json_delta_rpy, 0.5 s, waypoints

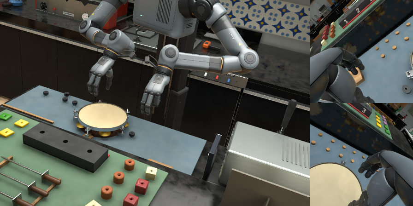R 477 19 176, 2 1 -100, 100 1 2, 65, tips 16 6 124, 27 87 124, 6 87 125, -13 40 67. L 444 253 182, 2 2 -100, -96 -27 -3, 64, tips 16 -6 124, 27 -87 125, 6 -87 124, -13 -41 67. Base. Camera 1385 865 815, -74 -47 -48, -59 80 14

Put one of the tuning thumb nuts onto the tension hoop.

{"right": {"position": {"x": -0.4, "y": -0.8, "z": 0.3}, "thumb": {"thumb_x": 0.1, "thumb_y": 0.0, "thumb_z": 0.0}, "index": {"index_x": -0.3, "index_y": 0.2, "index_z": 0.0}, "middle": {"middle_x": 0.0, "middle_y": 0.2, "middle_z": 0.0}, "ring": {"ring_x": 0.0, "ring_y": 0.0, "ring_z": 0.1}}, "left": {"position": {"x": -0.6, "y": -0.5, "z": 0.5}, "rotation": {"roll": 0.0, "pitch": -0.1, "yaw": 0.0}, "thumb": {"thumb_x": 0.2, "thumb_y": -0.7, "thumb_z": -0.5}, "index": {"index_x": -0.3, "index_y": 0.5, "index_z": -0.1}, "middle": {"middle_x": 0.0, "middle_y": -0.4, "middle_z": 0.7}, "ring": {"ring_x": 0.0, "ring_y": 0.0, "ring_z": 0.1}}, "base": {"forward": 0.0, "left": 0.0, "turn_left": 14.8}}
